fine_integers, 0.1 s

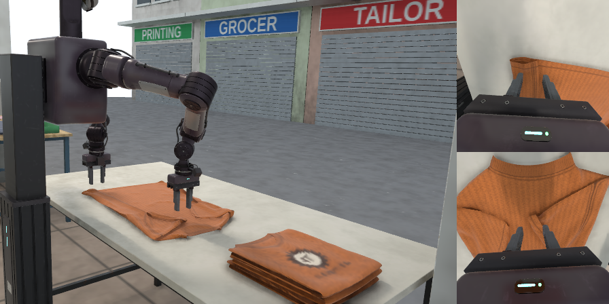R 344 -258 65, 0 0 -100, -100 -1 0, 41. L 257 263 58, 0 0 -100, 100 1 0, 41. Base. Camera -501 -1410 524, 66 73 -18, 74 -67 5
34442,-25783,6487,22322,-22098,-29,4104,25730,26278,5778,-22026,-22343,19,4111,0,0,0

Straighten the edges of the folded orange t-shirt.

34328,-25868,6035,22323,-22097,-30,4104,25717,26284,5434,-22029,-22344,-1,4111,-2,1,-3
